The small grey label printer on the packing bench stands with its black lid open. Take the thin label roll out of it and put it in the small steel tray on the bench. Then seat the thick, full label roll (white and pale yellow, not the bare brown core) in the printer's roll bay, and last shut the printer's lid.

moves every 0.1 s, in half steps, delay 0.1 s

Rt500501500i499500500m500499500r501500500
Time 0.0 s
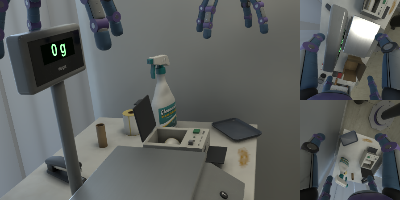C518 R557525491500600500428500430195t500390679i609500679m500609679r391500679 L464509382500600500572500570195t500610679i610500679m500390679r390500679

R493514496497500501500t500512500i488500500m500488500r512500500
R482534491492500505500
R462558479486498510500t500510500i489500500m500489500r511500500
R443580463480498518500t500506499i490500499m500490499r510500499
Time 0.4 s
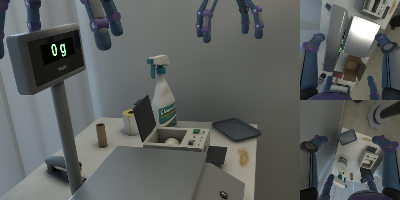C518 R554530490498600496428496430177t500402679i598500679m500598679r402500679 L464509382500600500572500570195t500610679i610500679m500390679r390500679

R430588450476498527500t500505500i489500500m500489500r511500500
R424582441476496535500t500505500i489500500m500489500r511500500
R426568440478498540500t500507500i488500500m500488500r512500500
R431552444481500542500t500508500i489500500m500489500r511500500
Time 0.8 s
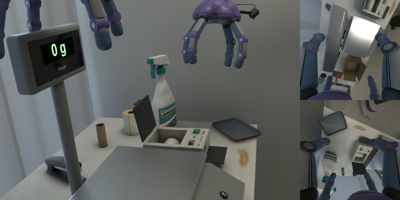C518 R539547478479596479434471431158t500408679i586500679m500586679r414500679 L464509382500600500572500570195t500610679i610500679m500390679r390500679

R438540448484502544500t500509500i489500500m500489500r511500500
R446528457490504543500t500509500i488500500m500488500r512500500
R454520464494508541500t500509500i488500500m500488500r512500500
R460514470496510537500t500509500i488500500m500488500r512500500
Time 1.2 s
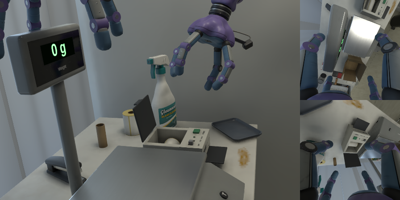C518 R525555467453583471445446436133t500419679i572500679m500572679r428500679 L464509382500600500572500570195t500610679i610500679m500390679r390500679

R471510478499510532500t500509500i488500500m500488500r512500500
R482506487503510525500t500509500i488500500m500488500r512500500
R486502489504512524500t500511500i488500500m500488500r512500500
R487500487504512524500t500512500i488500500m500488500r512500500
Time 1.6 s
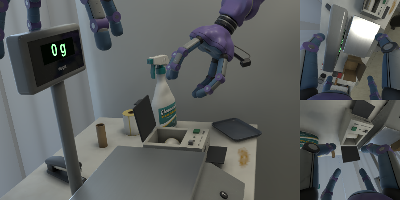C518 R519557463435571475453436440108t500431679i558500679m500558679r442500679 L464509382500600500572500570195t500610679i610500679m500390679r390500679

R493502489504510517500t500512500i487500500m500487500r513500500
R499502494504506509500t500512500i487500500m500487500r513500500
Rt500512500i494500500m500494500r506500500
Rt500512500i495500500m500495500r505500500
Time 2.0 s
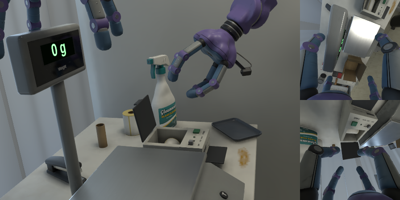C518 R518557462426565481456433441078t500446679i543500679m500543679r457500679 L464509382500600500572500570195t500610679i610500679m500390679r390500679

Rt500512500
Rt500504498i491500497m500491497r509500497
Rt500513494i477500490m500477490r523500490
Rt500505499i493500498m500493498r507500498
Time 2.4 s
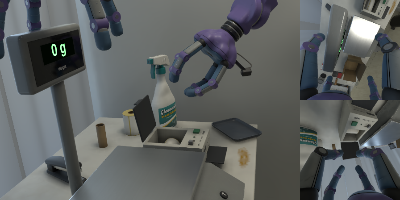C518 R518557462426565481456433441060t500458678i537500678m500537678r463500678 L464509382500600500572500570195t500610679i610500679m500390679r390500679

R496496502506502506500t500513497i487500495m500487495r513500495
R494494506512502512500t500496504i514500506m500514506r486500506
R496492507515504514500
R496490507517504515500
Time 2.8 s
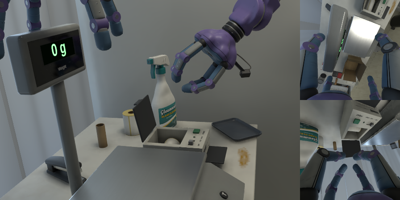C518 R517556463423561485459433438045t500465677i530500676m500530676r470500676 L464509382500600500572500570195t500610679i610500679m500390679r390500679

R501492498512508515500
R511498486506514513500t500499500i502500500m500502500r498500500
R524508473500518507500
R535522458492516497500
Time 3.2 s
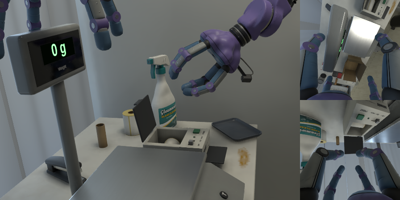C518 R518555461416555496460434436060t500460679i540500679m500540679r460500679 L464509382500600500572500570195t500610679i610500679m500390679r390500679

R537532455485512493500
R533532462484508492500
R527530472485506493500
R522530483486506496500
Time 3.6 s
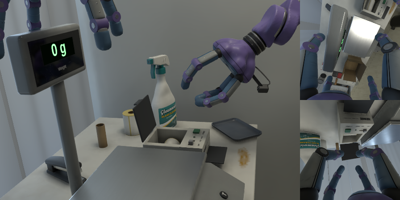C518 R525561453419558498452431446060t500460679i540500679m500540679r460500679 L464509382500600500572500570195t500610679i610500679m500390679r390500679

R518526490487508499500
R512516496490512501500
R507506497496514500500
R499500497503512495500
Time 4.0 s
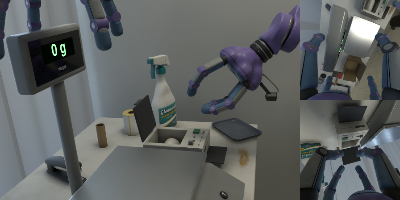C518 R529565451419558499448427456060t500460679i540500679m500540679r460500679 L464509382500600500572500570195t500610679i610500679m500390679r390500679

R498500496506512490500
R496500488507508485500
R492498483510502480500
R487496487510498476500
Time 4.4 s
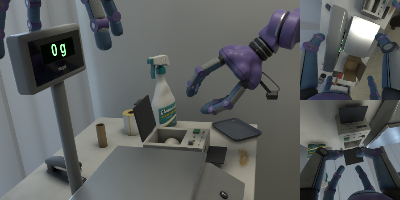C518 R528565451423564507440433457060t500460679i540500679m500540679r460500679 L464509382500600500572500570195t500610679i610500679m500390679r390500679

R484494492509496475500
R480496497506496475500
R479500504506498475500
R477504507504500474500
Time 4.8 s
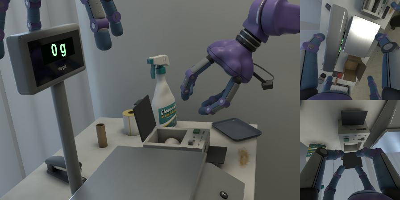C518 R525565449436576508431447451060t500460679i540500679m500540679r460500679 L464509382500600500572500570195t500610679i610500679m500390679r390500679

R475508510503504472500
R471510513502506471500
R468510511501508468500
R462512505500510465500
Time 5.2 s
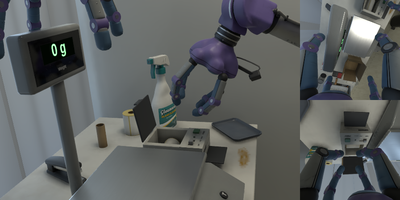C518 R520567451452587509422462451060t500460679i540500679m500540679r460500679 L464509382500600500572500570195t500610679i610500679m500390679r390500679

R457512497500510462500
R455514493500508462500
R456518492501506463500
R463520491500504469500
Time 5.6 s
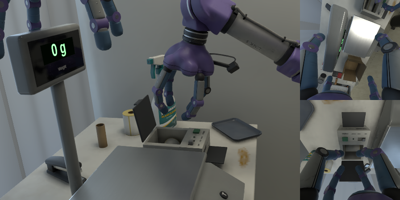C518 R511570449477597509413483454060t500460679i540500679m500540679r460500679 L464509382500600500572500570195t500610679i610500679m500390679r390500679

R474522496499504478500
R488518500500504488500
hold
R501500503500502500500
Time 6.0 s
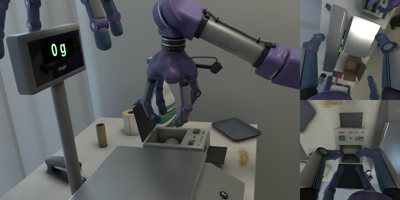C518 R507574448490599508411495456060t500460679i540500679m500540679r460500679 L464509382500600500572500570195t500610679i610500679m500390679r390500679

R501500503
hold
R496514502499500497500
R491534506497500493500
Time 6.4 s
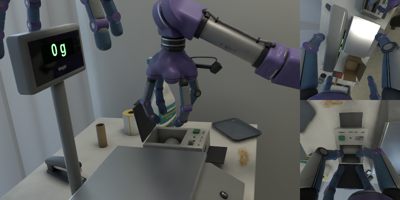C518 R507574448490599508410495456060t500460679i540500679m500540679r460500679 L464509382500600500572500570195t500610679i610500679m500390679r390500679

R486546508498500492500
R487550506498500492500
R492546505
R498538503
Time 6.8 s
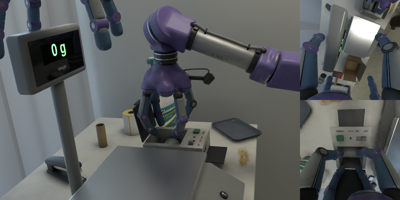C518 R505584449497600506410500456060t500460679i540500679m500540679r460500679 L464509382500600500572500570195t500610679i610500679m500390679r390500679

R500534500
R500532500
R502532501
R504540500501502498500t500499500i503500501m499502500r499500500
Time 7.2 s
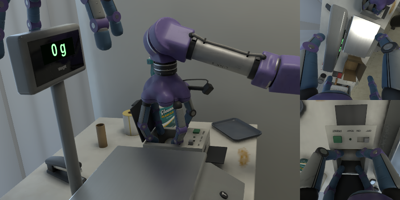C518 R504589449496600506410499456060t500460679i538500678m501539679r460500679 L464509382500600500572500570195t500610679i610500679m500390679r390500679

R504542500t500491500i514500502m499511500r491500500
Ri520500503m498514501r487499501
Rt500490500i524500503m497517501r484499501
R506534499t500489502i528500505m497519502r482498503
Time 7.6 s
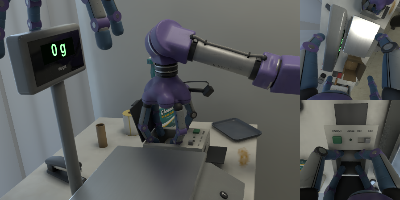C518 R504591449495600505410498456058t500460677i531500674m502538677r463501676 L464509382500600500572500570195t500610679i610500679m500390679r390500679

Rt500487503i532500506m497521502r480498503
Rt500485504i536500507m497523503r478497504
Rt500483504i540500507m497525503r476497504
Rt500481504i544499507m497527503r474497504
Rt500480504i547499507m496529503r472496505
Rt500478505i551499507m496530504r470496505
Rt500476505i554499506m496532503r468496505
Rt500475505i557499505m496534503r466496505
Rt500473505i560499504m496536503r464496505
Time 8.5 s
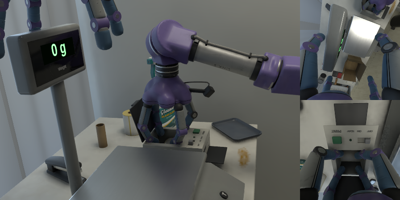C518 R504591449494600505410497456060t500459676i532500675m501539677r461501676 L464509382500600500572500570195t500610679i610500679m500390679r390500679

Rt500472505i561499504m495538503r462496505
R504534500t500470505i562500504m495540503r460496505
Rt500469505m495542503r458496504
Rt500467505i563500503m495544503r457496504
Rt500466504m495546502r456496503
Rt500465504m494547502r454496503
Rt500465504m495549501r454496502
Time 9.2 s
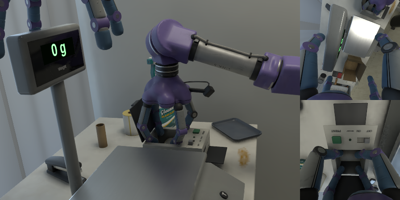C518 R504590449494600505410497456064t500457677i534499677m501540677r459500678 L464509382500600500572500570195t500610679i610500679m500390679r390500679

Rt500466504i561501502m495549501r454496502
Rt500467503i558502502r454497501
Rt500466503m495549501r453497501
Ri558503502
Rt500465503r452498501
Rm495550501r451498501
Rt500499500i506501501m500506501r496501501
Rt500505501i509502503m500503501r497501502
Rt500524503i505503506m499502507r501502504
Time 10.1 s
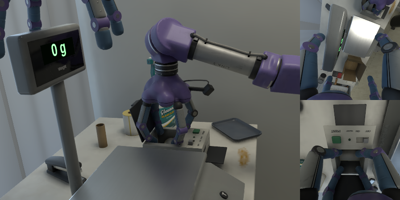C518 R504589449495600504410497456068t500454678i537499677m501541677r457499678 L464509382500600500572500570195t500610679i610500679m500390679r390500679

Rt500548497i504504512m498496511r499503511
Rt500562485i501504513m497495511r508503511
Rt500553478i494504508m498491506r508502508
Ri495504503r503500503
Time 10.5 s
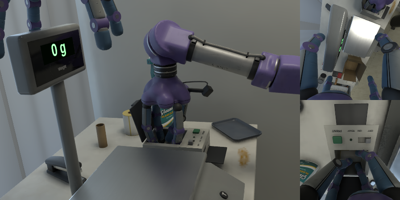C518 R504592450496600505410499456010t500508673i536501689m500538689r465504688 L464509382500600500572500570195t500610679i610500679m500390679r390500679

Ri495505500
Rt500504496i496506499m502493499
R503512499i493507498m504495499r502499500
R504522500t500502498i492508498m504493499r503499500
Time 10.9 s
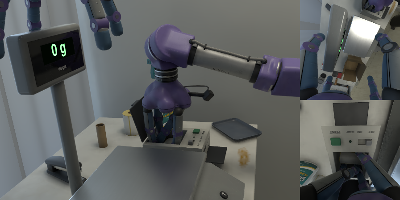C518 R504593449496600506410499456000t500528660i537501691m496538691r467504690 L464509382500600500572500570195t500610679i610500679m500390679r390500679

R505536503501500498500t500501499i492508498m505492499
R505540503i490509498m506491499
R505534503i488510497m508489498r503497499
Rt500501499i487511497m509490498r505497499
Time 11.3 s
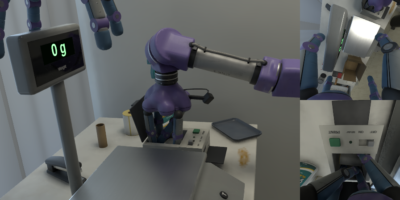C518 R504596450496600505410499456000t500528660i541501692m494540691r466505690 L464509382500600500572500570195t500610679i610500679m500390679r390500679

Rt500501499i483511495m510488498r503496499
Ri481512495m510488498r505496499
R504512500i480512494m511487497
R504492500505498496500i478512494m512486497
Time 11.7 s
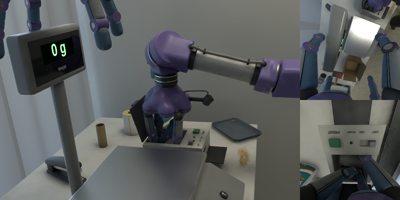C518 R504597450496600505410499456000t500528660i541502692m494541691r467505690 L464509382500600500572500570195t500610679i610500679m500390679r390500679

R503464502506496494500i477513493m513485496r505496499
R501428503505488496500i475511492m514485496r504496499
R500408504503482499500i473511492m515484496r504497499
R500412504502484501500m515480494
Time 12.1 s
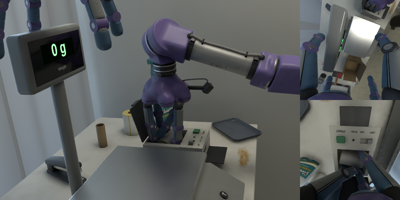C518 R505587450499600508413503451000t500528660i543504692m493539691r469502690 L464509382500600500572500570195t500610679i610500679m500390679r390500679

R502422501502488501500t500501499i473512492m516480494
R502450501i472512491m517479493r503499499
Ri471512491m518480494
Ri470512490m519481494r502501499
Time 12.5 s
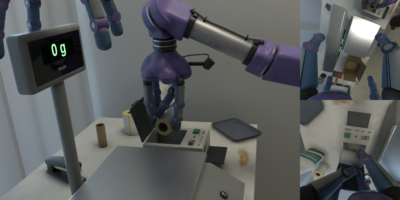C518 R505574451497600509417502444000t500528660i543504692m492537690r470501689 L464509382500600500572500570195t500610679i610500679m500390679r390500679

Ri468512490m520480494r501502499
Ri467512489r500502500
Ri466513489m521479494r501502500
Ri464513488m522479493r500501500
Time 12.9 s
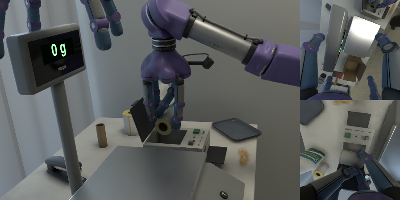C518 R505574451497600508417502444000t500528660i543504691m493538690r469503689 L464509382500600500572500570195t500610679i610500679m500390679r390500679

R515496509498494499500i463513487m523478493
R536494525498486499500i462513486m524476492
R558492543501478498500i460513486r501500500
R572490554501470498500i459513485m525475492r502500500
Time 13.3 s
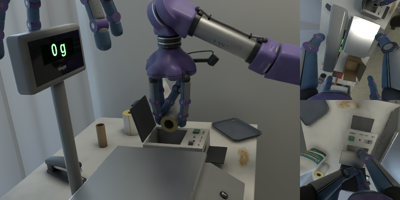C518 R510573454497600508421503439000t500528660i542504691m493538690r469504689 L464509382500600500572500570195t500610679i610500679m500390679r390500679

R581492559499466497500i458514484m526474491r502500500
R585498564499466494500i456515483m527473491r502500500
R585508564499466494500i455515482m528471490r502499500
R585514564498466496500i454516482m528470489
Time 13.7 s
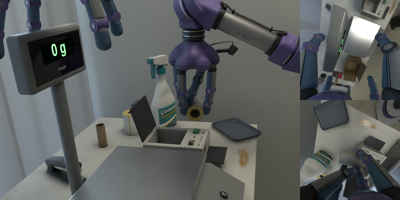C518 R527572467497600508438505421000t500528660i541502691m493538691r467505690 L464509382500600500572500570195t500610679i610500679m500390679r390500679

R586518563499466497500i453517481m529468488r502498500
R584520561499466497500i452518479m530468488r503498499
R583524560499468497500i451518478m531467487r504497498
R579528558499470497500i450519478m531466487r506497498
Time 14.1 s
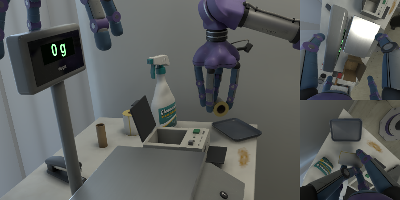C518 R545576480498600507460506408000t500528660i540501691m493538691r467505690 L464509382500600500572500570195t500610679i610500679m500390679r390500679

R566542550499474497500i449519477m532466486r503497499
R548560537498480499500i449520476m533465485r504497499
R529570522498488499500i448521476
R514572508m534464484r505497499
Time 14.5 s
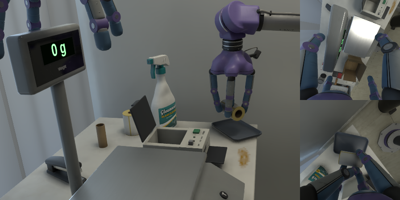C518 R558587490498600507477506403000t500528660i539501691m492537691r466504690 L464509382500600500572500570195t500610679i610500679m500390679r390500679

R502562501i448522475m535463483
R500548500i448523475m535462482
R500526500m536461482r505498499
R501510498i448524475m536461482
